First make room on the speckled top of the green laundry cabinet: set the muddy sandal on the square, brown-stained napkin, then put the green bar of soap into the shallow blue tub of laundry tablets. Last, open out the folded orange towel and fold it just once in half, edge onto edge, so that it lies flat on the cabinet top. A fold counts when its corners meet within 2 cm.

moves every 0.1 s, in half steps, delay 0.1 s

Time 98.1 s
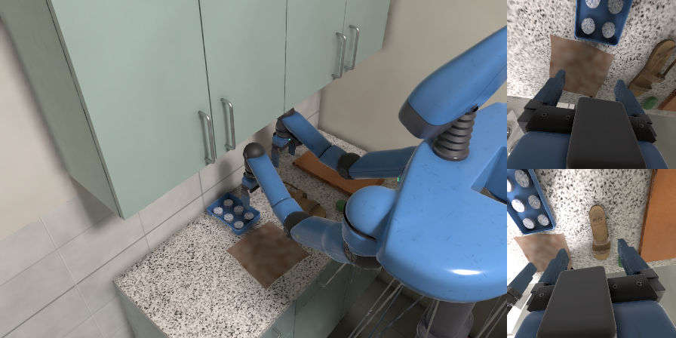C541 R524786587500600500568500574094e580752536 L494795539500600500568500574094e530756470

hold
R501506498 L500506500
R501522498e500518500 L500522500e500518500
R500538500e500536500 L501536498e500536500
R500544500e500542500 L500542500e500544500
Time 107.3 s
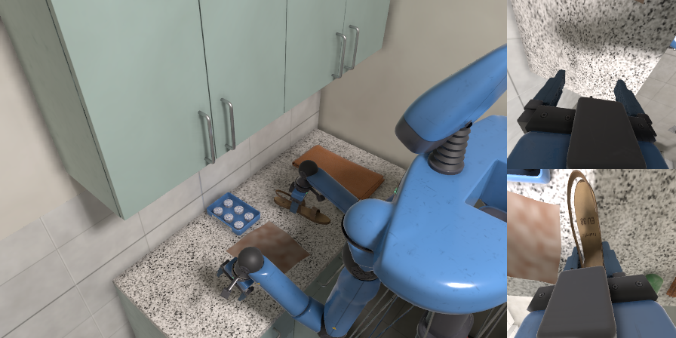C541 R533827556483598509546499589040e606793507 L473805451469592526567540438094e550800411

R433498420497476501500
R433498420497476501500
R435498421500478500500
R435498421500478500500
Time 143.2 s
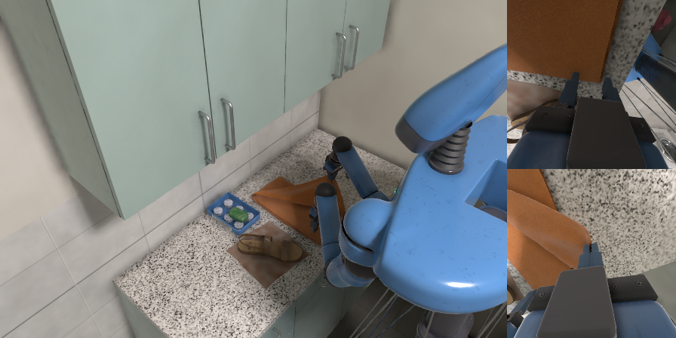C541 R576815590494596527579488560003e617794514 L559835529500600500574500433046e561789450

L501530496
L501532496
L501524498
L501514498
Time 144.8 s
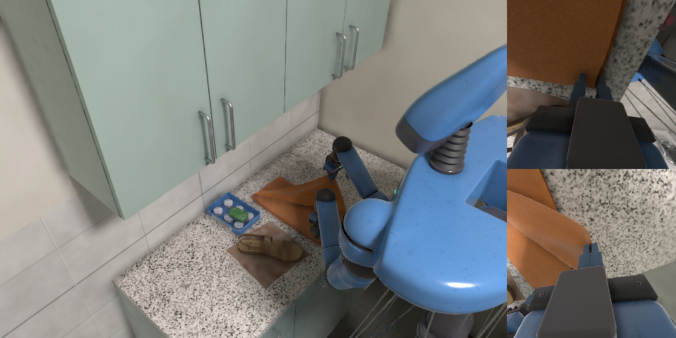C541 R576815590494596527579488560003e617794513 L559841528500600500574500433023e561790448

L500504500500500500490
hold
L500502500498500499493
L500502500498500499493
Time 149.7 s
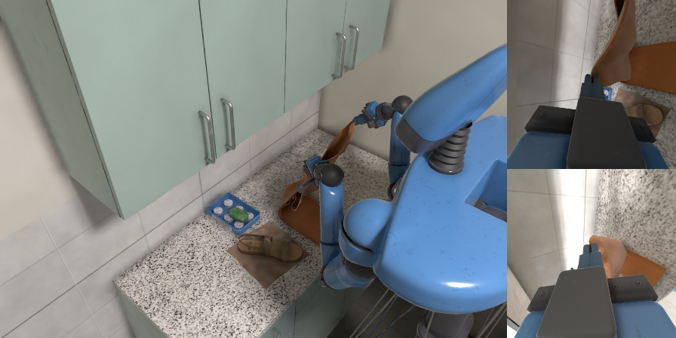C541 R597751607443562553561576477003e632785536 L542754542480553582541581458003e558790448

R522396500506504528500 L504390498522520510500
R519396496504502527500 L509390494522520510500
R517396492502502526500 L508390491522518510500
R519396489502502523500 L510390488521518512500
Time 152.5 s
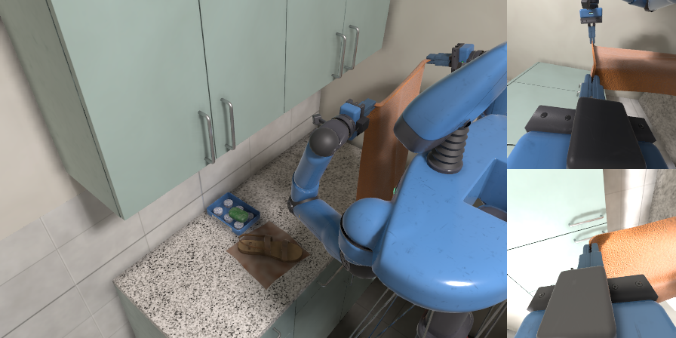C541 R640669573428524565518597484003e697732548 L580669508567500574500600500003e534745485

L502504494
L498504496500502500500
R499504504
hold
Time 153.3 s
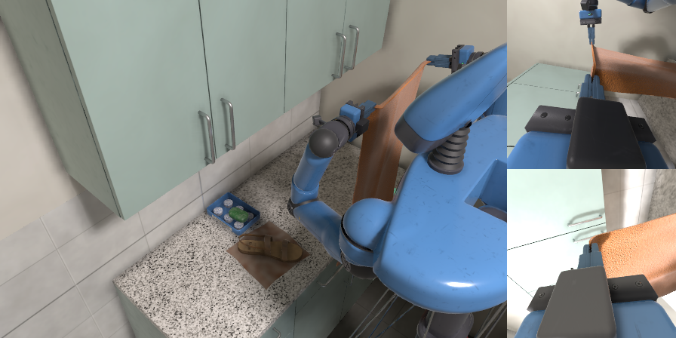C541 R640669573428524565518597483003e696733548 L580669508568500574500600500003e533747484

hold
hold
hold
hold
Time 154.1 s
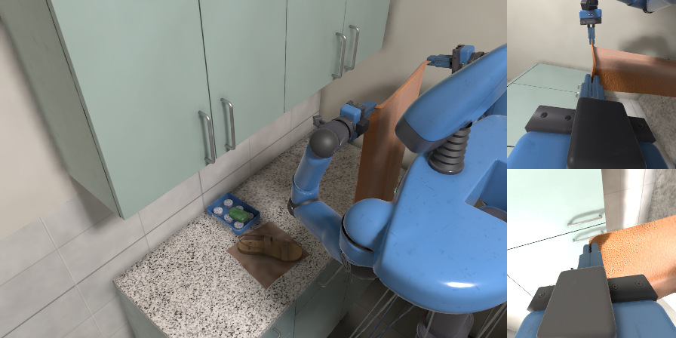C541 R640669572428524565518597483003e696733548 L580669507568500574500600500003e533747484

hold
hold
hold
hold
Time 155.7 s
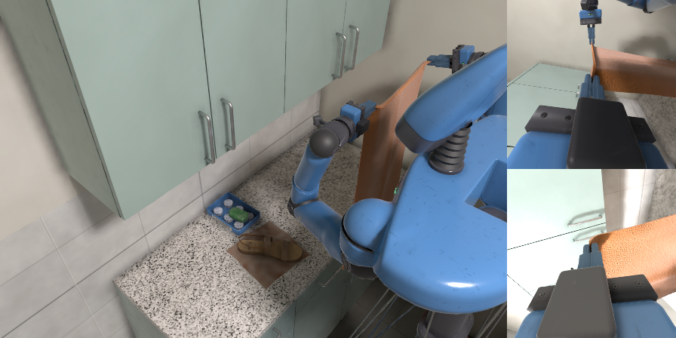C541 R640669572428524565518597483003e696733548 L580669507568500574500600500003e533747484

hold
hold
hold
hold
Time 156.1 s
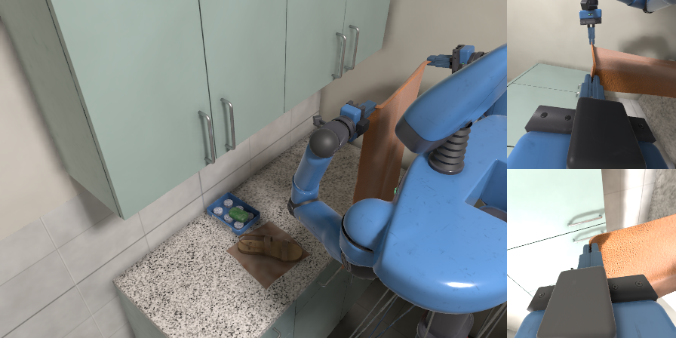C541 R640669572428524565518597483003e696733548 L580669507568500574500600500003e533747484

hold
hold
hold
hold
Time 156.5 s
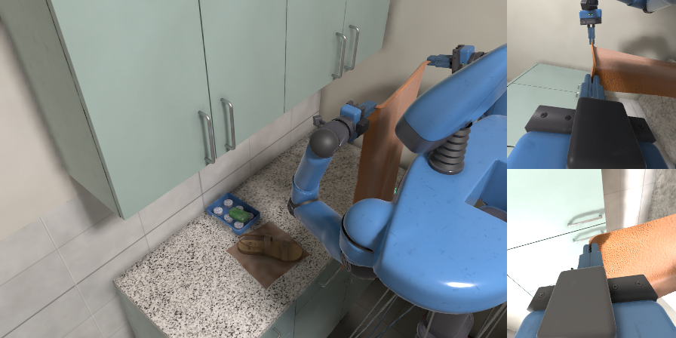C541 R640669572428524565518597483003e696733548 L580669507568500574500600500003e533747484

hold
hold
hold
hold
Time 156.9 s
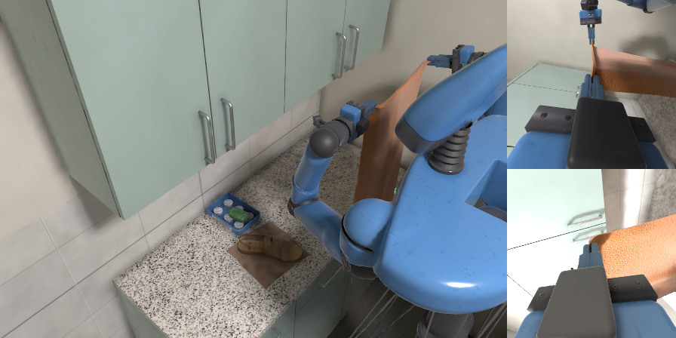C541 R640669572428524565518597483003e696733548 L580669507568500574500600500003e533747484

hold
hold
hold
hold
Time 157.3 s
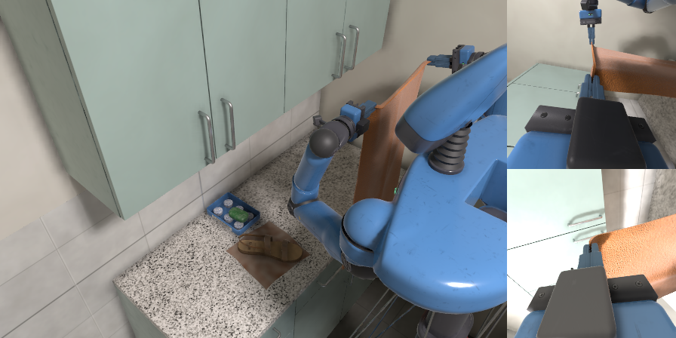C541 R640669572428524565518597483003e696733548 L580669507568500574500600500003e533747484

hold
R492528512 L488528507496498499500
R483556522 L479556517489496498500
R471576533 L467578528484496495500
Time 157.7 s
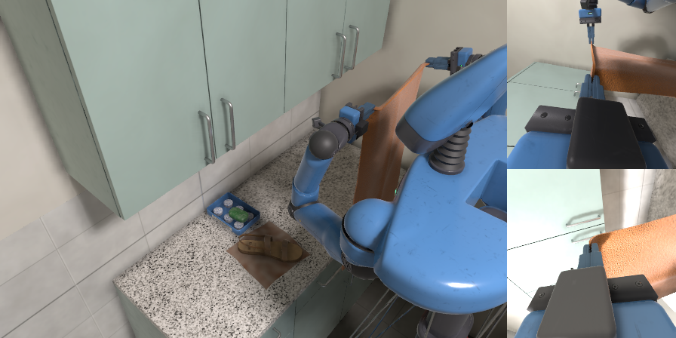C541 R639673574428524565518597484003e695735549 L579673509567502575500600498003e533749483

R460588543 L458588539482494495500
R452586547502502501500 L450584544488482497500
R449576548505502503500 L446576546494468498500
R449568548504502505500 L446570546494462501500
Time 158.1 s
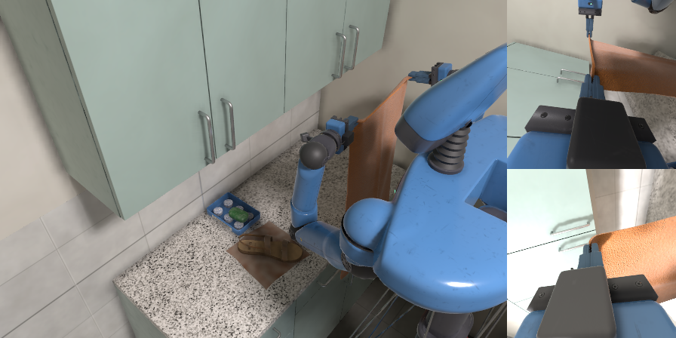C541 R630690583428523566517597485003e679754551 L570690518559507581504599488003e534764473

R448564550504502505500 L445566547494462501500
R445562550506502506500 L443564551496462499500
R442562553506500506500 L439564553497462501500
R440558551507500504500 L437562552496460502500
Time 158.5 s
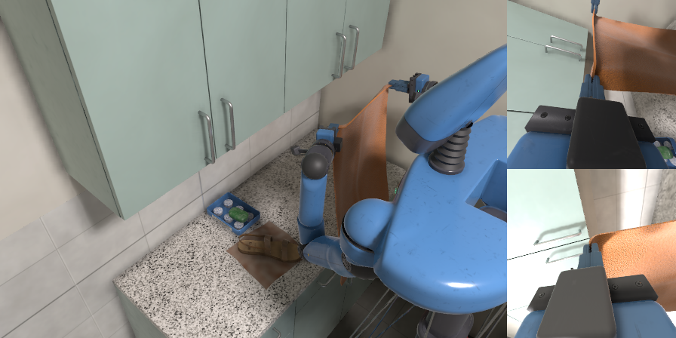C541 R618704594427517567512598488003e659772547 L558704529534510593508599487003e541776464

R440554551506500506500 L439560553494460501500
R443548551504502505500 L440554551496460499500
R445544550506502506500 L441550550497462501500
R442540553509504508500 L437546552504466505500
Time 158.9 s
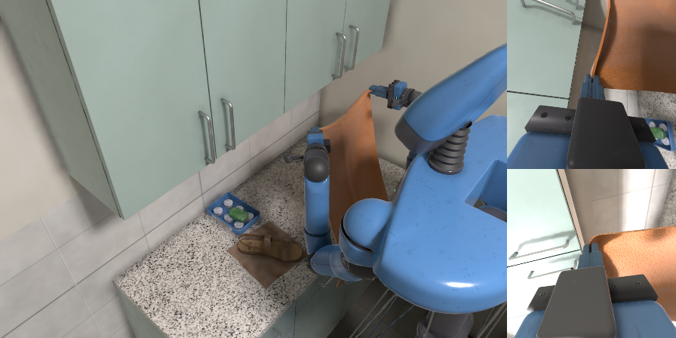C541 R605716606427513567509599491003e644782539 L545715541506512599511599487003e547783458

R435538558512508510500 L431544558509472508500
R428532565513510513500 L426540561515474510500
R424526568516512515500 L423532566519476510500
R422520568518514517500 L420526567521476512500
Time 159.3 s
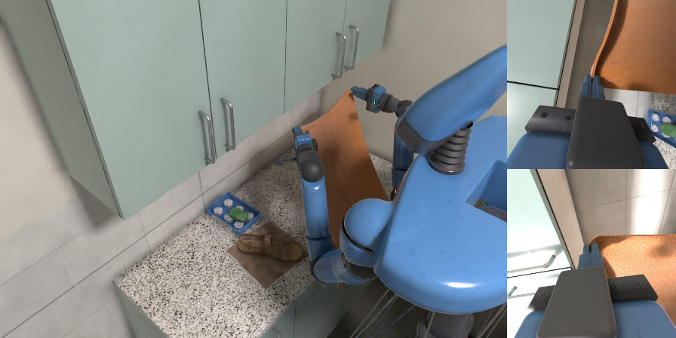C541 R590723620430501572501600499003e634788532 L530723555486504599507600497003e550787453

R423514569516516515500 L420520567522474514500
R427508567515514514500 L426514566520476513500
R432504563513512513500 L430510562517480511500
R442502555511508509500 L439508553512484508500
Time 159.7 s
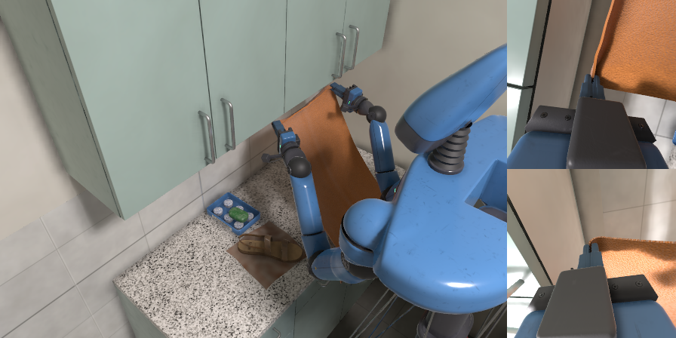C541 R573727635439486578492599511003e624788531 L513726570470487594497599512003e548785455

R449500545507506504500 L447508544507488504500
R453498543502506504500 L449504541503492502500
R453496543502504504500 L452502540502492501500
R453496543503504502500 L452502540502492501500
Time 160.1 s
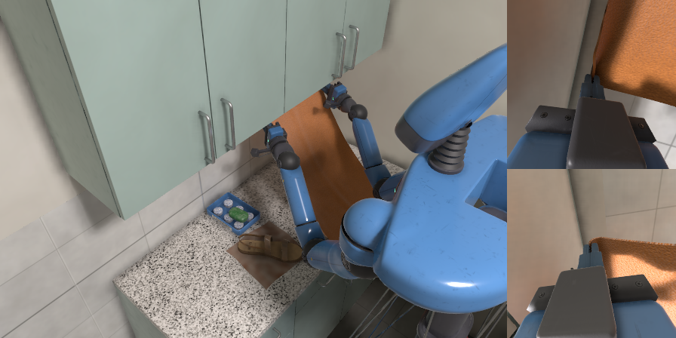C541 R561727646443481580489598515003e617783536 L501726581463482591493598516003e544780461

R453498543503506502500 L451502542503492502500
R453498543 L451500545503492502500
R454498541502504501500 L454500541503492502500
R465500532502504501500 L465500532502494501500
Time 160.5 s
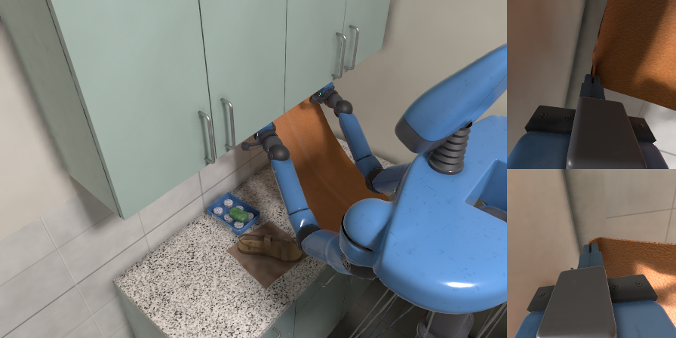C541 R550726656446479581488598518003e611776542 L490726591457480588491598518003e540772469

R477500521502504501500 L477500521502496501500
R489498509502502501500 L487500508
L496500499
R501500498 L499498497
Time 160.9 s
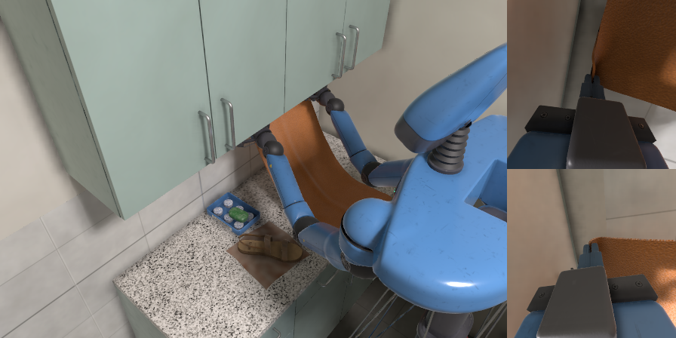C541 R545726661448478582488598519003e607772546 L485727595455479587490598518003e537766473

hold
R500500500
hold
hold
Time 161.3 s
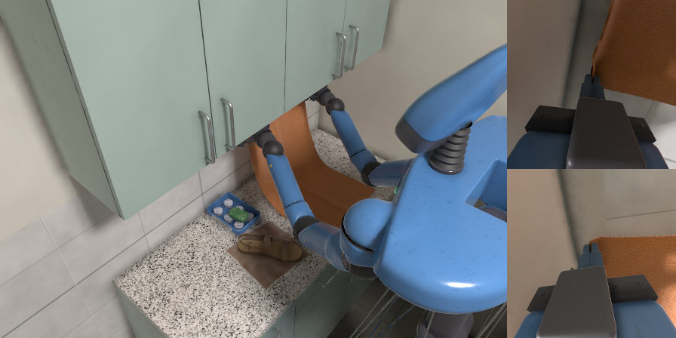C541 R545726661448478582488598519003e607772546 L485726595455479587490598518003e537766473

hold
R501500498502500501500
hold
hold
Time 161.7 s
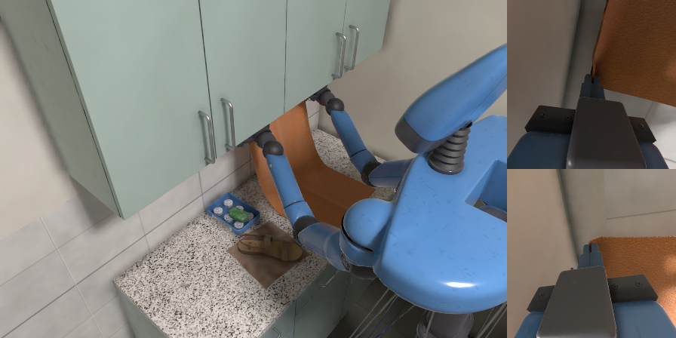C541 R545726661448477582488597519003e607771546 L485726595455479587490598518003e537766473

hold
hold
hold
hold
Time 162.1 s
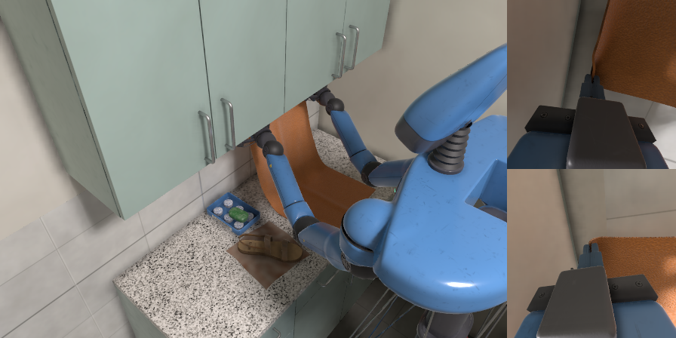C541 R545726661448477582488597519003e607772546 L485726595455479587490598518003e537766473

hold
hold
R501500498
hold
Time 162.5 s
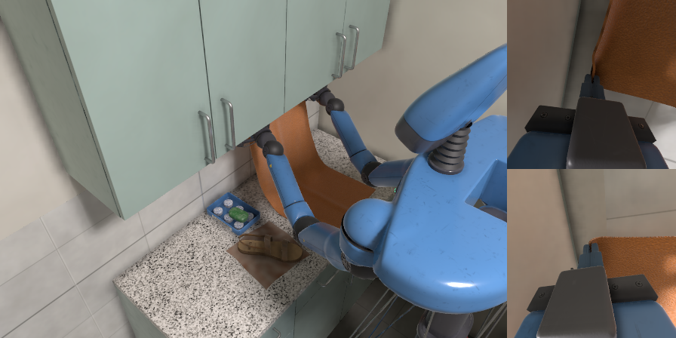C541 R545726661448477582488597519003e607772546 L485726595455479587490598518003e537766473

hold
hold
hold
hold
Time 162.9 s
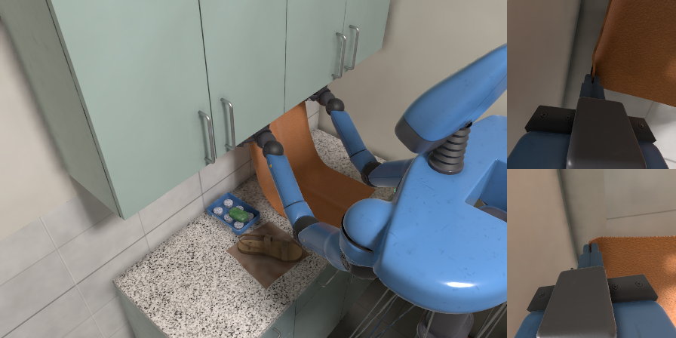C541 R545726661448477582488597519003e607772546 L485726595455479587490598518003e537766473

hold
hold
hold
hold
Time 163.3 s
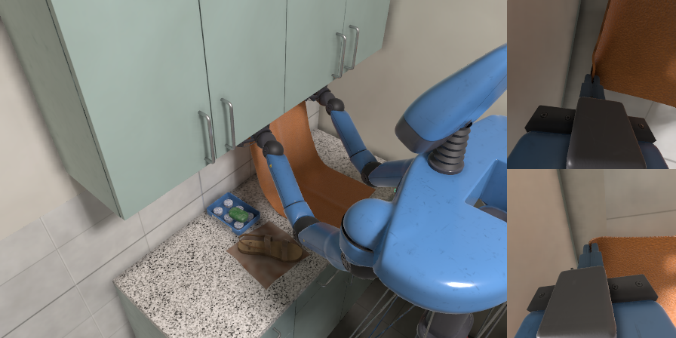C541 R545726661448477582488597519003e607772546 L485726595455479587490598518003e537766473

hold
hold
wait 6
R512516493493498496500 L511518491494500494500
R526532486486496488500 L521538483486500488500
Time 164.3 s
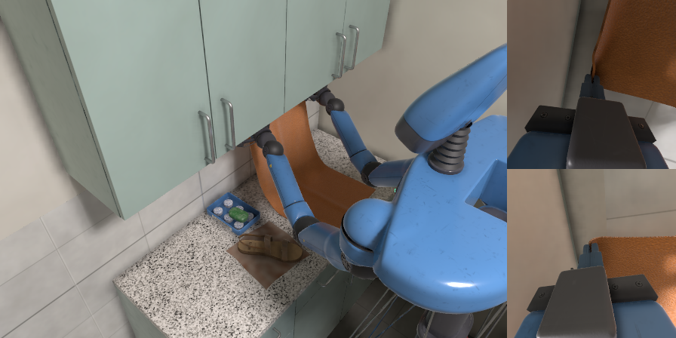C541 R545726661448477582488597519003e607772546 L485726595455479587490598518003e537766473

R538544479479494484500 L533552476479502484500
R543554475474492481500 L543560471476504482500
R546558473474492478500 L545568468473504482500
R546562470474492478500 L543568468473502480500
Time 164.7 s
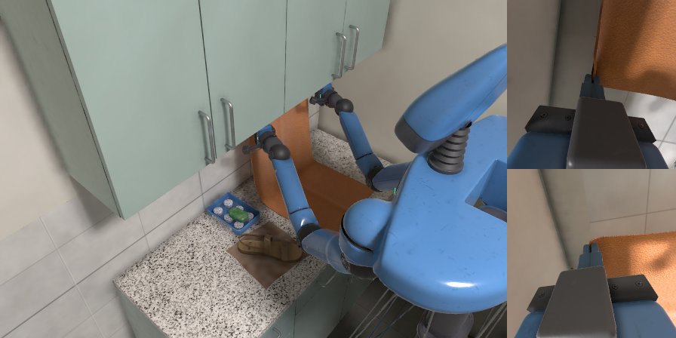C541 R553736657443496582499600504003e612776543 L492737590455497589502600504003e541772469

R548566467474494478500 L545570465474500478500
R553572463475494479500 L550574461475500479500
R559576457479494481500 L553576456477500480500
R564578454482496481500 L557576454477498480500
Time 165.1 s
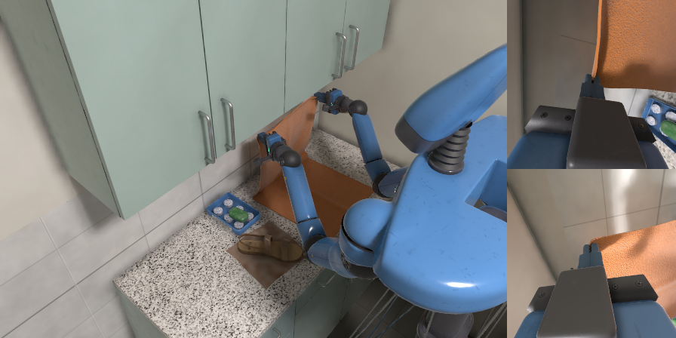C541 R564750649440521577515598485003e618781539 L502753582458521588517597485003e546779463

R563578451482496481500 L558574452478498479500
R562578450480496482500 L557572449480498480500
R562578450480496482500 L556572451479496481500
R562578450479496481500 L558574452477496480500
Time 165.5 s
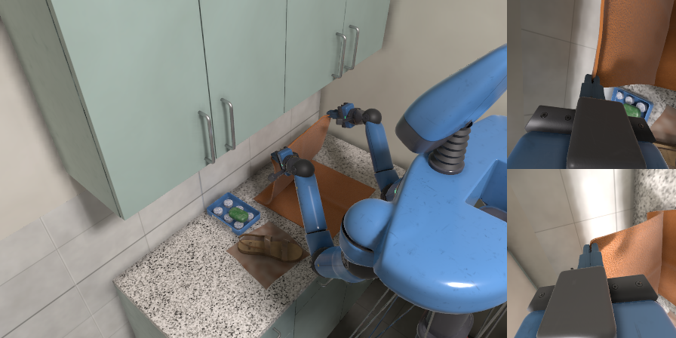C541 R577767638441539571529592473003e625788531 L515769572462541583532590470003e552785455

R562580450479496481500 L558574452478498479500
R561580451480496482500 L558574452480498480500
R561582451480496482500 L556574451480498480500
R558582452480496482500 L556574451478498479500
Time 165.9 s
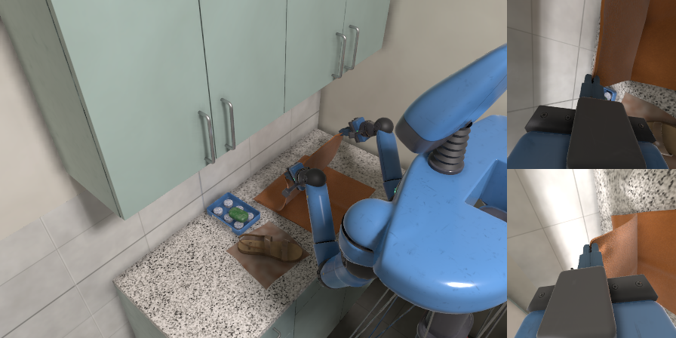C541 R591784627446557562541582461003e631792523 L528785561468559574545578457003e556790448

R553578456482494481500 L554574454475496479500
R548574460480494480500 L550572456474494481500
R546572463478496479500 L548570460474494481500
R545572465475496479500 L548572460473494480500
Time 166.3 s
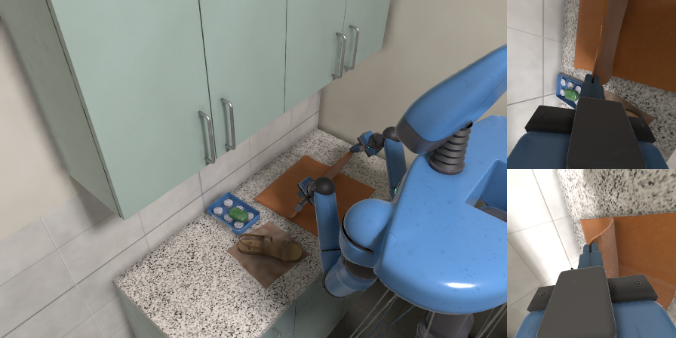C541 R603801617452572550554569452003e634795516 L540801550476575561558562447003e559793443

R544572466477496480500 L548572460473494480500
R542572465480496480500 L547570461472494481500
R541572463478496479500 L545570460472494481500
R540566464478496479500 L545566460474494481500
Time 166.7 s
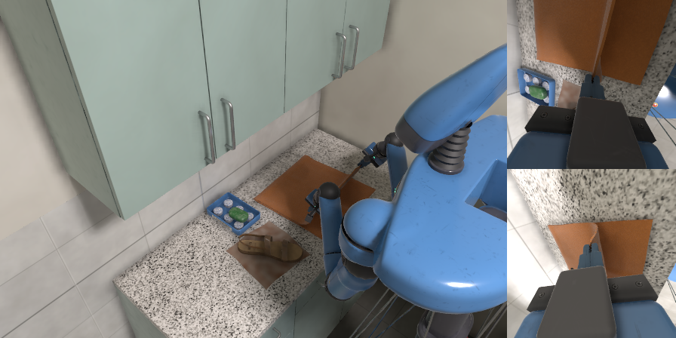C541 R613817609463586536565552444003e635796514 L551817542486589543568541439003e561793441

R532552473484496485500 L535552468479496484500
R523538484488498490500 L523536479486498488500
R513520492493498493500 L513522487493498493500
R505508496 L506510494
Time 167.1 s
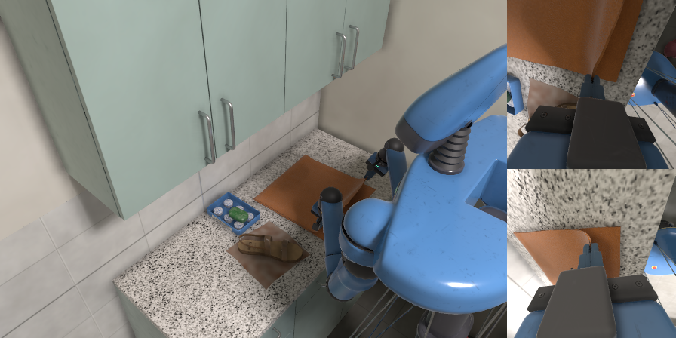C541 R620829603472593523571536440003e635796513 L559828535495596529574523437003e562794441

hold
hold
hold
L500502500498500499500
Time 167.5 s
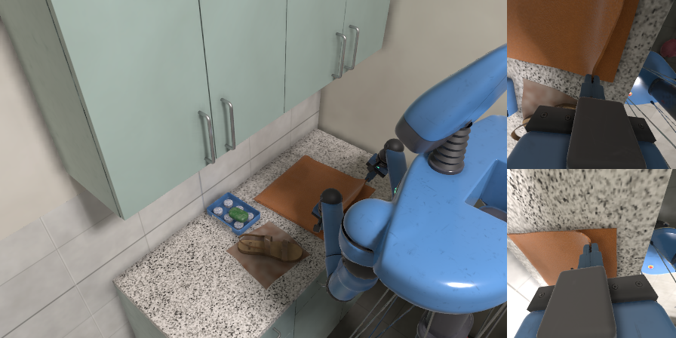C541 R620830603473594522572535440003e635796513 L560830534496596528574522437003e562794440

R500502500
R504508498 L502508497
R509516494 L505514492
R514524490 L510522488
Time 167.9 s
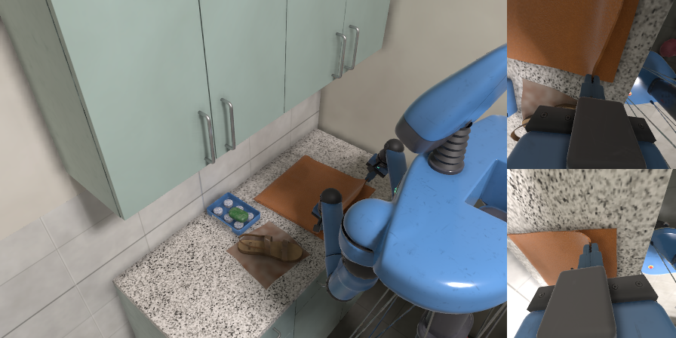C541 R621830602473594522572535440003e635796512 L560830534496596528575521437003e562794440

R515528488 L513526487
R517528489 L514526485
R517528489 L512526486
R513524492 L509522489
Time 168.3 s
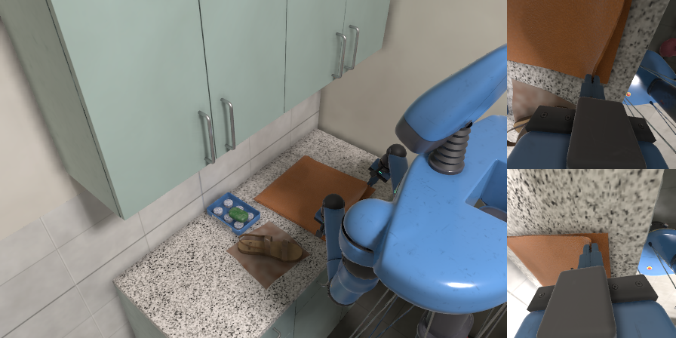C541 R624836600473594522572535440003e636797509 L563835531496596528574521437003e563795437

R509518494 L507516493
L503510495
hold
hold
